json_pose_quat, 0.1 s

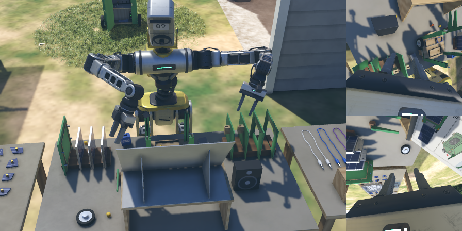R 593 -238 345, 31 -44 -85, 91 41 12, 50. L 442 343 328, 24 -35 -91, -45 -87 21, 45. Base. Camera 1763 -107 1334, -79 7 -61, 9 100 0
{"right": {"position": [0.593, -0.238, 0.345], "rotation": [0.259, 0.534, 0.798, -0.101], "gripper": 0.050}, "left": {"position": [0.442, 0.343, 0.328], "rotation": [0.146, 0.953, -0.213, 0.159], "gripper": 0.045}, "base": [0.000, 0.000, 0.000]}

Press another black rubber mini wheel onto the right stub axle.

{"right": {"position": [0.603, -0.249, 0.329], "rotation": [0.271, 0.509, 0.812, -0.094]}}
